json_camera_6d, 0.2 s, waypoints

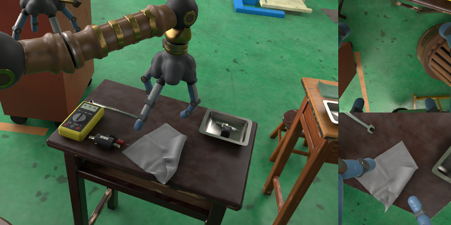R -2 -22 942, -10 77 63, 83 41 -37, 92, tips 0 -59 179, 146 0 158, 0 52 179, -146 0 158. L -407 -243 1087, -10 77 63, 65 53 -55, 195, tips 0 110 179, 110 0 179, 0 -110 179, -110 0 179. Camera 1460, 10 -77 -63
{"right": {"position": [-0.002, -0.022, 0.942], "rotation": [0.545, -0.485, 0.684, 0.832, 0.415, -0.369], "gripper": 0.092, "thumb": [0.000, -0.059, 0.179], "index": [0.146, 0.000, 0.158], "middle": [0.000, 0.052, 0.179], "ring": [-0.146, 0.000, 0.158]}, "left": {"position": [-0.407, -0.243, 1.087], "rotation": [0.757, -0.350, 0.552, 0.645, 0.533, -0.547], "gripper": 0.195, "thumb": [0.000, 0.110, 0.179], "index": [0.110, 0.000, 0.179], "middle": [0.000, -0.110, 0.179], "ring": [-0.110, 0.000, 0.179]}}

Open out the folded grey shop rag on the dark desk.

{"right": {"position": [-0.008, -0.009, 0.946], "rotation": [0.497, -0.511, 0.702, 0.862, 0.386, -0.329], "gripper": 0.069, "thumb": [0.000, -0.046, 0.179], "index": [0.146, 0.000, 0.158], "middle": [0.000, 0.039, 0.179], "ring": [-0.146, 0.000, 0.158]}, "left": {"position": [-0.407, -0.243, 1.087], "rotation": [0.757, -0.351, 0.552, 0.646, 0.533, -0.547], "gripper": 0.195, "thumb": [0.000, 0.110, 0.179], "index": [0.110, 0.000, 0.179], "middle": [0.000, -0.110, 0.179], "ring": [-0.110, 0.000, 0.179]}}
